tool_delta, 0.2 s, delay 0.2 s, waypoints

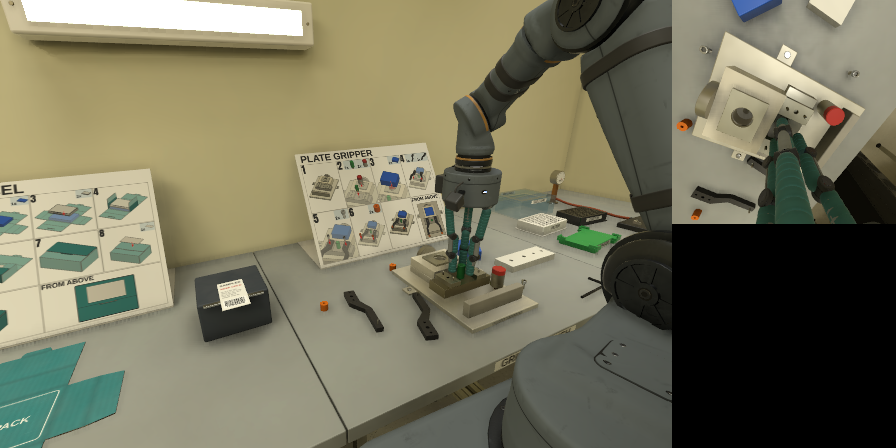R 249 313 594, 0 100 0, 100 0 8, 22. Base. Camera 1222, -1 34 94, 100 4 0

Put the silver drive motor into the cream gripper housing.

R500502487500499500500 B500500500
